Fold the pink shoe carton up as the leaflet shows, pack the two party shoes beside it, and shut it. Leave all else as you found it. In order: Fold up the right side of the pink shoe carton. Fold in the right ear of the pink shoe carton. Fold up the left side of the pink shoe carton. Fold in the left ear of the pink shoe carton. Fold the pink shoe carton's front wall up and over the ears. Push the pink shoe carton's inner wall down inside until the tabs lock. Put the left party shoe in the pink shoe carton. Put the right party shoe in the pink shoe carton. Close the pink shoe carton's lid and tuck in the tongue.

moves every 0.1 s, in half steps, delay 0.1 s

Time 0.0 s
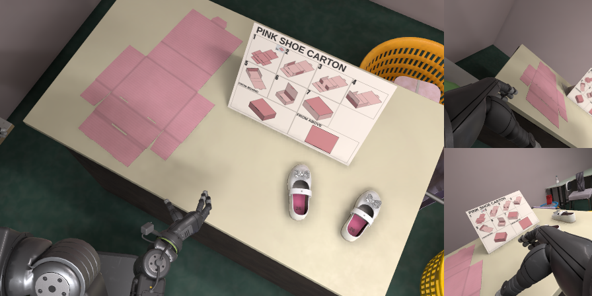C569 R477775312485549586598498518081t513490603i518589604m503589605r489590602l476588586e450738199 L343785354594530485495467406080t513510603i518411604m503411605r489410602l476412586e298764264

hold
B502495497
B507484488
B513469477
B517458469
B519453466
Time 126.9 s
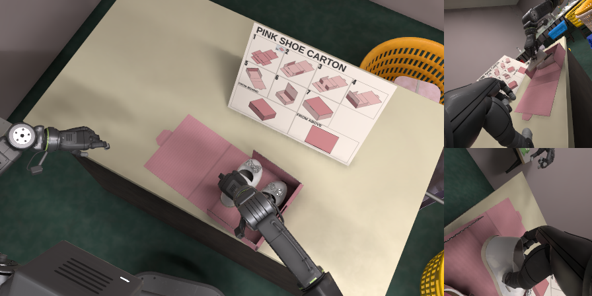C569 R508794324524592529421501562045t513512605i520569605m505570605r491536547l482535542e559751237 L414783348537593506408538487036t513494594i513428595m505463562r492466556l482467550e341737281

R505554496505500496500
R506548495504500498500
R506542495
R505536496503500499500
R505532496
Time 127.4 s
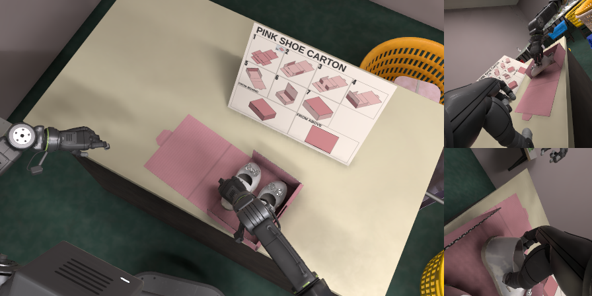C569 R509803324525591532421501561045t513512605i520569605m505570605r491536547l482535542e557753235 L414783348537593506408538487036t513494594i513428595m505463562r492466556l482467550e341737281

R505526496501500498500
R505520496
R502516497
R502514497
R501510498
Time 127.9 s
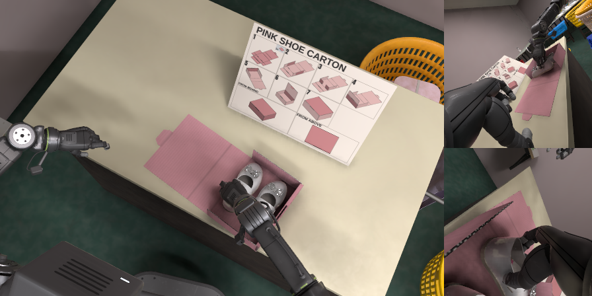C569 R510809324526591532421501561045t512512605i520569605m505570605r491536547l482535542e555755234 L414783348537593506408538487036t513494594i513428595m505463562r492466556l482467550e341737281

hold
hold
hold
R503500495500502500500
R505500493500504500500
R507502490500506500500
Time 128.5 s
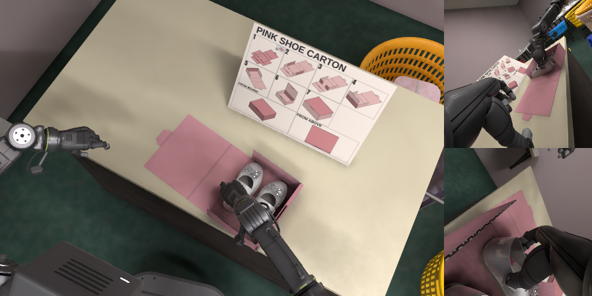C569 R510810324526591532421501562045t512512605i520569605m505570605r491536547l482535542e555755234 L414783348537593506408538487036t513494594i513428595m505463562r492466556l482467550e341737281

R507504493500506500500
R506504495
hold
hold
Rt504529492
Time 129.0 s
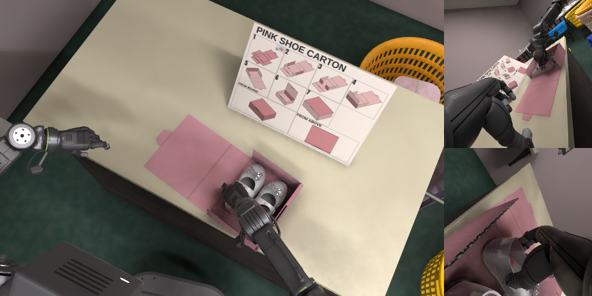C569 R511810323527591531423501564045t512512605i520569605m505570605r491536547l482535542e555755233 L414783348537593506408538487036t513494594i513428595m505463562r492466556l482467550e341737281

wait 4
R502500497
hold
hold
hold
R498498499t503522496i499488499m500490498
R497496501t501508500i500496500m500496500
R496490499t500499500i500501500m500501500
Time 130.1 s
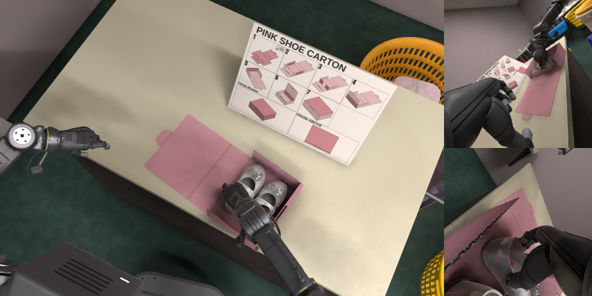C569 R511810323527591531423501564045t512512605i520569606m505570605r491536547l482535542e555755232 L414783348537593506408538487036t513494594i513428595m505463562r492466556l482467550e341737281

R497482498t500499500i500501500
R496476495t500499500i500502500m500502500
R497470493499502502500t500499500i500502500m500502500
R504454488496512509500t500495499i500505500m500505500r500499501l500500501
R514438483493524517500i500503500m500503500r500500503l500499503
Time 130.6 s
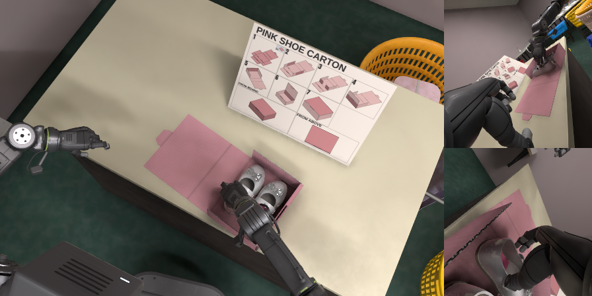C569 R510805322526592530424500565052t512508605i520573606m505573605r491536547l481535543e556754232 L414783348537593506408538487036t513494594i513428595m505463562r492466556l482467550e341737281

R524430480494534523500t500497500i500500499m500500499r500499504l501497504
R531432480493538524500i500498500m500498500l500499503
R534448480498540523500i500499500r501498504l500500502
R538466480500542522500l500500501
R539482479504544519500r500499503l501500501
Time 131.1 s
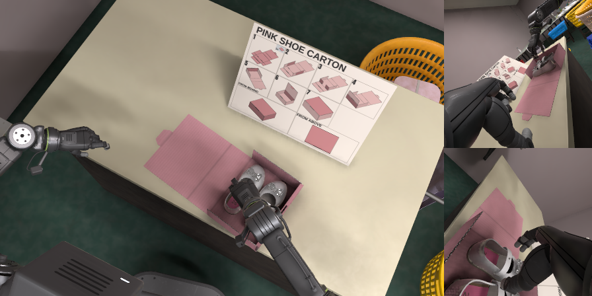C569 R515794318518596521442493581055t512505605i520573605m505573605r492534553l481533547e560751227 L414783348537593506408538487036t513494594i513428595m505463562r492466556l482467550e341737281

R541488480505544518500l501500501
R544490479505544518500l500500501
R544490479505542518500r500500501l500500501
R544492479505542518500l500500501
R542494478505542518500l500500501
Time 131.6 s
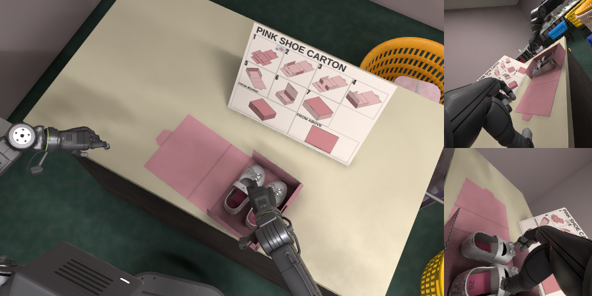C569 R524791314510598519473484595055t512505605i520573605m505573605r492534555l482533548e559751217 L414783348537593506408538487036t513494594i513428595m505463562r492466556l482467550e341737281

R541494480505544518500l500500501
R540494481505544518500
R540496481506544516500l501500501
R540498481507544517500
R537502482510542517500
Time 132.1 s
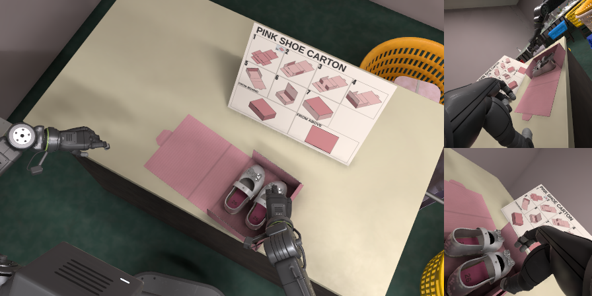C569 R533790310503598521506479598055t512505605i520573605m505573605r492534555l482533550e554753207 L414783348537593506408538487036t513494594i513428595m505463562r492466556l482467550e341737281

R535504481511542515500
R533508481514542515500
R533508481514544515500
R533510481514544515500
R534510482514544515500
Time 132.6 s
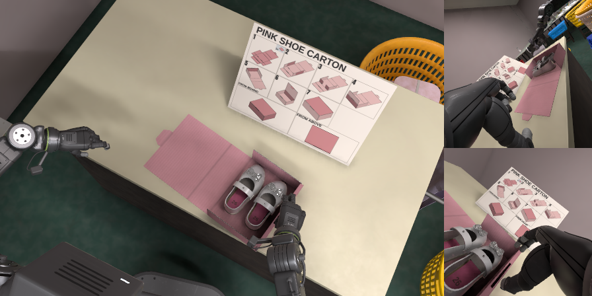C569 R541791307498595530542473587055t512505605i520573605m505573605r492534556l482533550e538760198 L414783348537593506408538487036t513494594i513428595m505463562r492466556l482467550e341737281

R533510484514542515500
R530508484511540515500
R520506489508528510500
R512502494504516505500
R504500498
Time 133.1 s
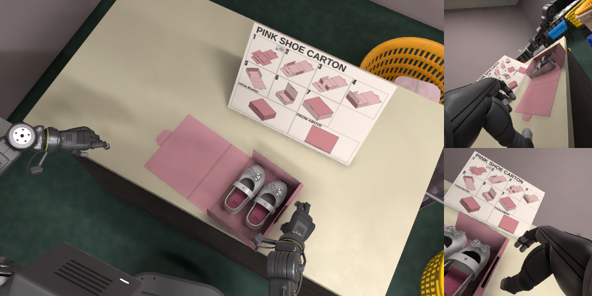C569 R546793304497593537563473572055t512505605i520573605m505573605r492534556l482533550e527764196 L414783348537593506408538487036t513494594i513428595m505463562r492466556l482467550e341737282

hold
hold
R498538499t501497500i500504500m500504500
R496574499t501491500i500509500m500509500
R491594503t500486499i500514499m500514500
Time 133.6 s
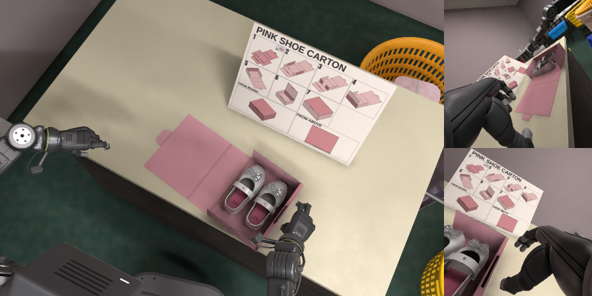C569 R546798305498593538564472571063t513502605i520577606m505577606r492534556l482533550e523766196 L414783348537593506408538487036t513494594i513428595m505463562r492466556l482467550e341737281

R485584507t500488499i500512499m500513500
R484556509
R487528508t500497499
R488508514500498500500
R491502520500494500500
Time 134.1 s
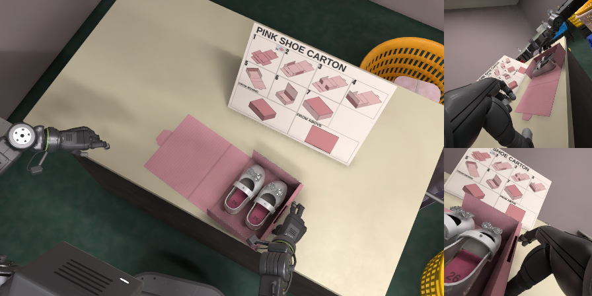C569 R544809306498593538564472571081t512490603i520589604m505590606r492534556l482533550e518768199 L414783348537593506408538487036t513494594i513428595m505463562r492466556l482467550e341737281

R489500534500488500500
R487498547500484500500
R481496560500482500500e543506547
R475498568500480500500
R470498572502478501500
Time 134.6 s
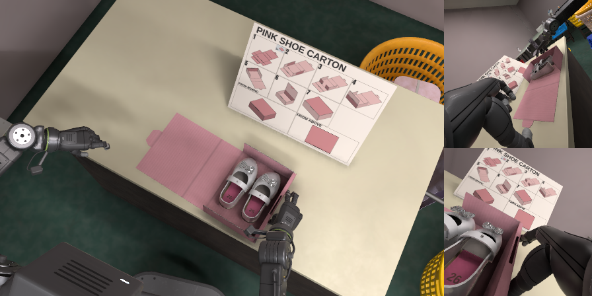C569 R540809317494593537556472578081t512489603i520589604m505590606r492534556l482533550e524770207 L414783348537593506408538487036t513494594i513428595m505463562r492466556l482467550e341737282

R469498573502476501500t501500500
R465500571502476501500
R462500569500476500500
R460498567500478500500
R460496565500478500500
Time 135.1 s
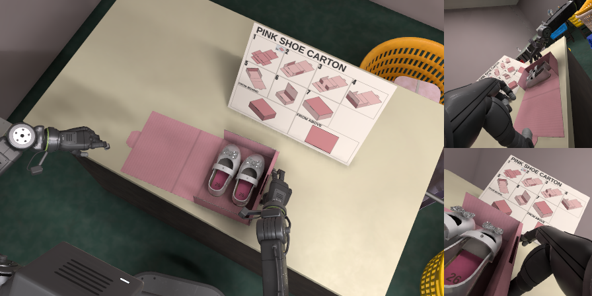C569 R533810331489593536543472586081t512489603i520589604m505590606r492534556l482533550e529770219 L414783348537593506408538487036t513494594i513428595m505463562r492466556l482467550e341737281

R461496560500480500500
R462496551500480500500
R469496542502484501500
R477496530502488501500
R484496520502492501500
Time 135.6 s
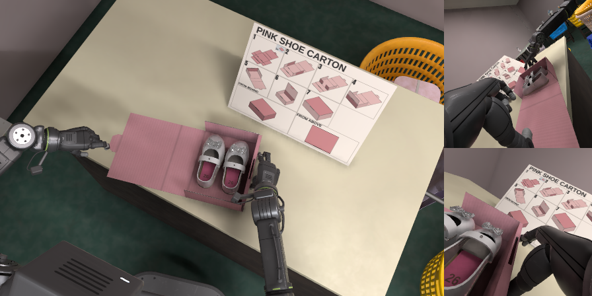C569 R525809343484593534531472591081t512489603i520589604m505590606r492534556l482533550e533770231 L414783348537593506408538487036t513494594i513428595m505463562r492466556l482467550e341737281

R489496512
hold
R497498501500498500500
hold
hold
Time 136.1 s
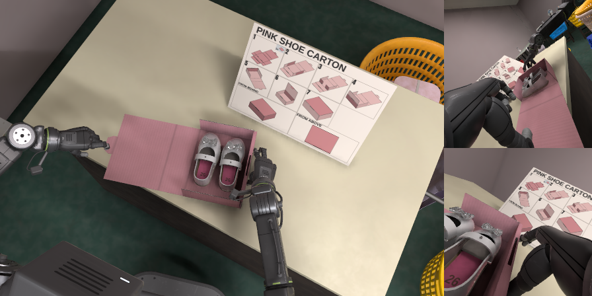C569 R523809345483593534528472592081t512489603i520589604m505590606r492534556l482533550e533769234 L414783348537593506408538487036t513494594i513428595m505463562r492466556l482467550e341737281

Rt501501501
hold
Li506507505
hold
Rt501500500 Li505516497
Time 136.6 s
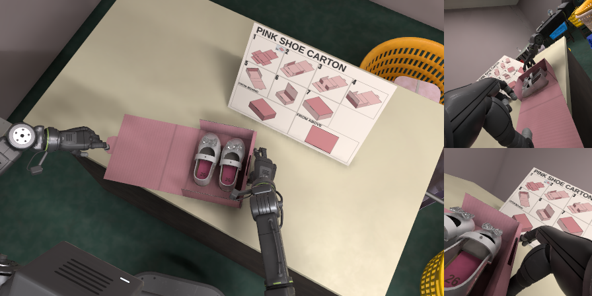C569 R523809345483593534528472592081t512490603i520589604m505590606r492534556l482533550e533769234 L414783348537593506408538487034t513494594i516431598m505463562r492466556l482467550e341737281

Li502516496
Ri500501500 Li500516495
Li499514493
Li498513492
Li498512491
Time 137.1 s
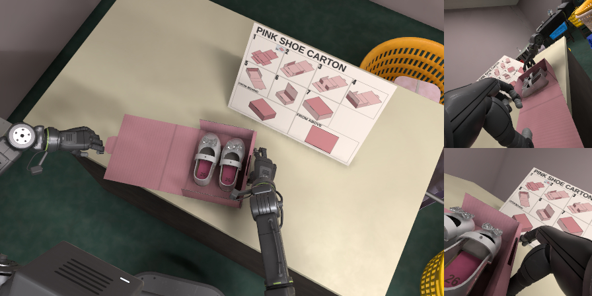C569 R523809345483593534528472592081t512489603i520589604m505590606r492534556l482533550e533769234 L414783348537593506408538487022t513494594i519455591m505463562r492466556l482467550e341737281

Li499511490
Li499510489
Li499508489
Li499507488
Li499504490
